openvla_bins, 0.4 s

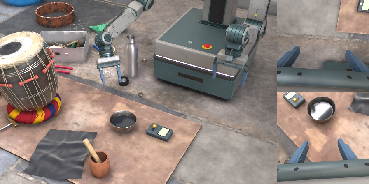R -128 -51 1732, 20 98 -2, -95 19 -26, 70. L 375 -54 1481, 0 80 60, -87 -29 39, 110. Camera 1137, 0 -80 -59

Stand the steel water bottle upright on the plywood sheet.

110 78 154 109 118 112 190 128 128 128 128 128 128 255
